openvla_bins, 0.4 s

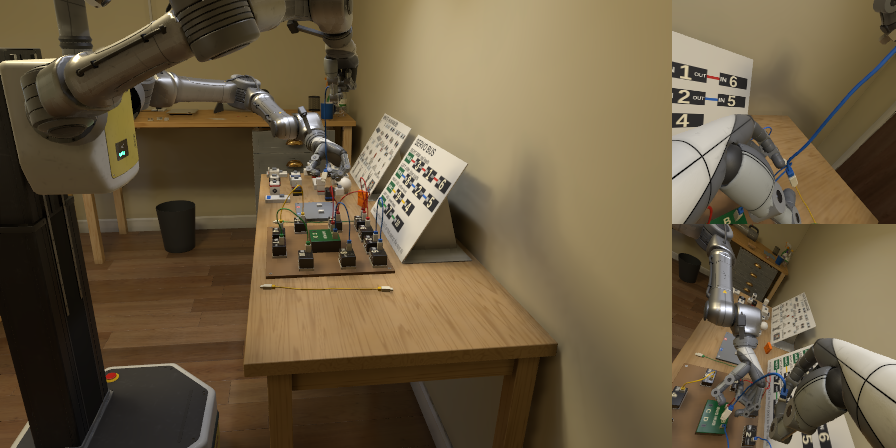R 3 -287 1113, -1 94 34, 27 -33 91, 0, tips 18 40 122, 19 63 124, 7 48 68, -11 46 60. L -29 -122 1216, -25 75 -61, -97 -17 18, 16, tips 16 -28 122, 17 -74 124, 7 -47 80, -11 -43 71. Base. Camera 1285, 1 -94 -35

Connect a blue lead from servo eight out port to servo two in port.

128 128 128 128 128 128 0 128 128 128 128 128 128 128 128 128 128 128 128 127 128 124 128 128 128 41 128 128 128 128 128 128 128 128 128 128 128 128 128 128 128
